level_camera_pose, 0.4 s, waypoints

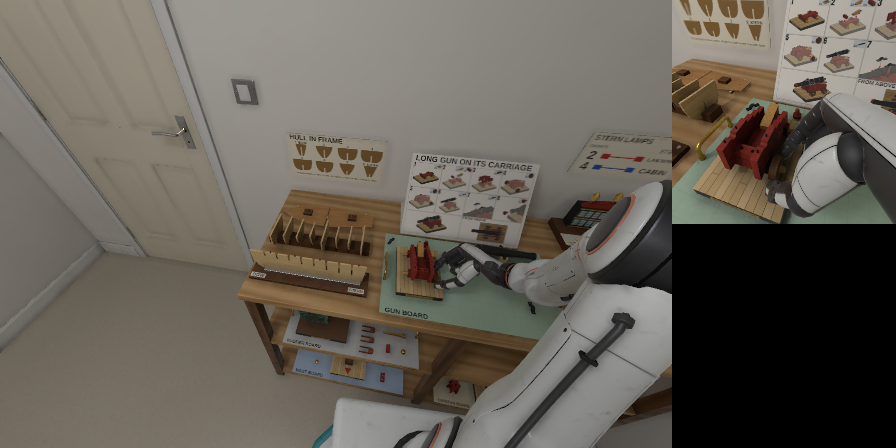R 316 698 491, -56 82 9, 13 -1 99, 20, tips 21 38 177, 21 96 178, 10 63 94, -14 59 84, -30 58 76. Base. Camera 1538, 0 70 72, 100 0 0
R579675373444582509513499599020t500500500i500500500m500500500r500500500l500500500 B500500500

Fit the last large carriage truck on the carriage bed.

R579675373444582509513499599029t501494500i500506500m499499508r500501505l501498506 B501500500
